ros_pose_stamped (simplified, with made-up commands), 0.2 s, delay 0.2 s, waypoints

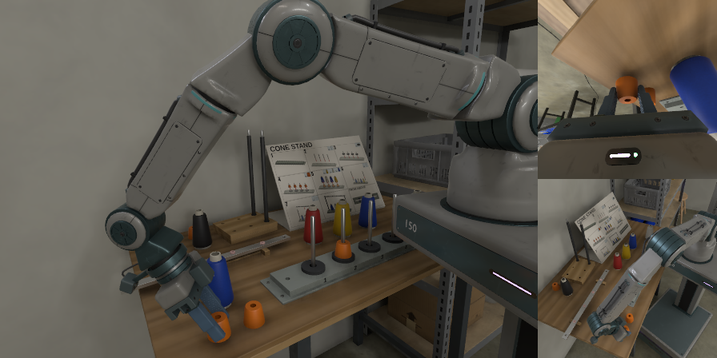R 549 -47 33, -50 10 -86, -20 -98 0, 36. Base. Camera 534 410 392, -18 -96 -23, -98 20 -5
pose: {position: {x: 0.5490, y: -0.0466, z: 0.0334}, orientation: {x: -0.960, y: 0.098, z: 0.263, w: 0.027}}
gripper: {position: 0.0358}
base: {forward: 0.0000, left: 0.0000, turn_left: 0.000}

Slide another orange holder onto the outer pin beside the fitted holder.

pose: {position: {x: 0.5350, y: -0.0585, z: 0.0667}, orientation: {x: -0.959, y: 0.098, z: 0.263, w: 0.027}}
gripper: {position: 0.0002}
base: {forward: 0.0002, left: 0.0000, turn_left: 0.001}
